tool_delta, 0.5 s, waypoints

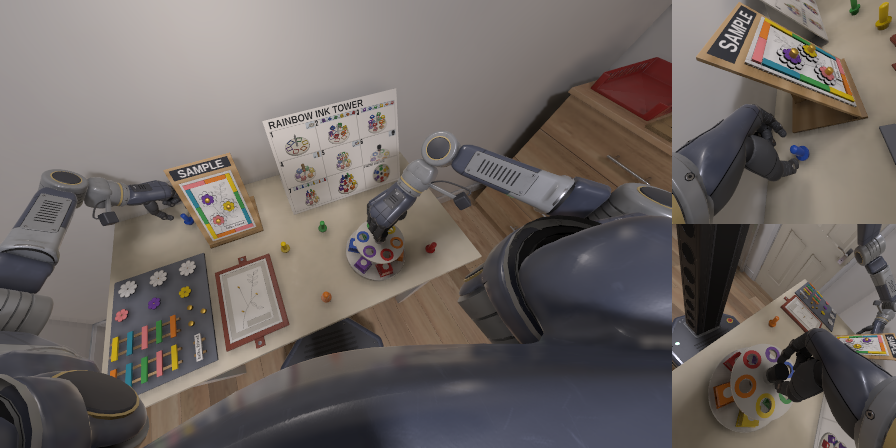R 122 520 272, -2 100 -3, -83 -3 -56, 12, tips 9 27 124, 21 64 125, 7 45 69, -10 42 62, -22 41 56. L -491 585 382, 4 100 4, -72 5 -70, 25, tips 16 -19 125, 15 -74 125, 6 -43 74, -10 -40 66, -22 -39 60. Base. Head -15 60. Camera 657, 0 87 50, 100 0 0

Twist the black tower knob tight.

R500500500500500500507t505495500i495506500m500500499r500500500l500500500 L500499500500500500501t500501500i500500500m500500500r500500500l500500500 B499500500 E500500
